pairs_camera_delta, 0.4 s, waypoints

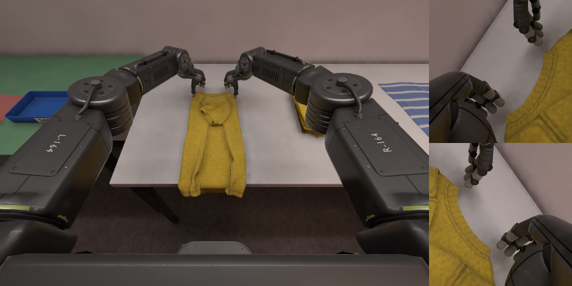R 71 -225 720, 0 58 82, -42 -74 52, 58, tips 13 4 104, 18 75 105, 3 74 105, -11 74 102, -22 73 92. L -70 -231 723, 0 58 82, -45 73 -52, 58, tips 13 -4 105, 17 -75 106, 4 -74 105, -11 -75 102, -23 -76 91. Base. Head 0 54. Camera 1310, 0 -58 -82

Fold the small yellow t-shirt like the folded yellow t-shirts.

R: position x=-1 y=+11 z=+16 thumb thumb_x=+0 thumb_y=+1 thumb_z=+0 index index_x=+0 index_y=+0 index_z=+0 middle middle_x=+0 middle_y=+0 middle_z=+0 ring ring_x=+0 ring_y=+0 ring_z=+0 little little_x=-1 little_y=+3 little_z=-1 | L: position x=-2 y=+12 z=+17 grip=+1 index index_x=+0 index_y=+0 index_z=+0 ring ring_x=+0 ring_y=+0 ring_z=+0 little little_x=+0 little_y=+0 little_z=+0 | base forward=+0 left=+0 turn_left=+0.0
